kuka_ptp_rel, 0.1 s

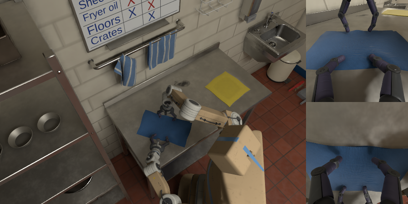R joints 129 -16 128 99 58 30 15, 415 -365 908, 0 0 -100, -100 9 0, 75, tips 0 -46 146, 0 46 147. L joints 73 -11 -75 49 -40 15 140, 431 -228 892, -4 -91 -42, -100 4 0, 60, tips 0 39 146, 0 -38 146. Torso joints 415. Camera 298 440 2299, 14 -55 -83, -98 -20 -3

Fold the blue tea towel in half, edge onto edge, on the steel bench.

R: PTP_REL {A1 -0.25, A2 -0.18, A3 0.10, A4 0.22, A5 -0.14, A6 -0.40, A7 -0.03}
R: GRIP(71.0)
R: SET_thumb({thumb_x 0.0, thumb_y 1.5, thumb_z 0.2})
R: SET_index({index_x 0.0, index_y -3.6, index_z 0.2})
L: GRIP(62.8)
